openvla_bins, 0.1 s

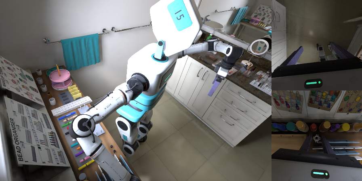R -117 571 718, -40 77 50, -48 -64 60, 43. L 494 -15 982, -10 72 68, -54 54 -65, 128. Base. Camera 961, 10 -72 -68

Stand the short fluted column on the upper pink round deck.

128 128 128 128 128 128 5 128 128 128 128 128 128 255 128 128 128
